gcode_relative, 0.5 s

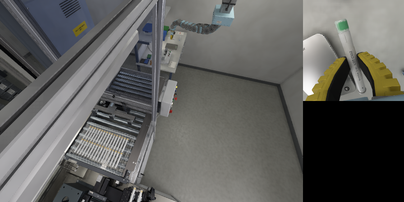R 447 618 80, 0 0 -100, 99 -13 0, 16. Base. Camera -1783 293 1379, 51 17 -84, 31 -95 0

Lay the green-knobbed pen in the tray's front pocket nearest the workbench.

G91 G1 X0.1 Y0.3 Z3.7 A0.0 B0.0 C0.0 S12.2
